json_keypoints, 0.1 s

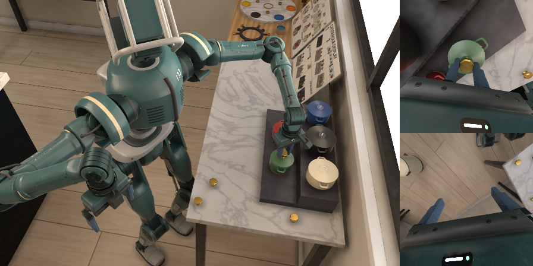R 275 -381 380, 0 0 -100, 0 100 0, 110. L 462 286 121, 0 0 -100, -46 -89 0, 31. Base. Camera 737 -598 1216, -41 52 -75, 78 63 1
{"right": {"points": [275.0, -381.3, 499.6, 274.9, -446.3, 379.6, 275.0, -316.3, 379.6]}, "left": {"points": [461.8, 285.4, 241.0, 450.1, 263.1, 120.9, 473.5, 308.2, 121.0]}, "base": [0.0, 0.0, 0.000]}

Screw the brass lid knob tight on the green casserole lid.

{"right": {"points": [274.9, -381.4, 499.7, 274.8, -446.3, 379.6, 274.9, -316.3, 379.7]}, "left": {"points": [461.8, 285.6, 241.0, 457.3, 276.8, 121.0, 466.5, 294.6, 121.0]}, "base": [-0.1, -0.2, 0.000]}
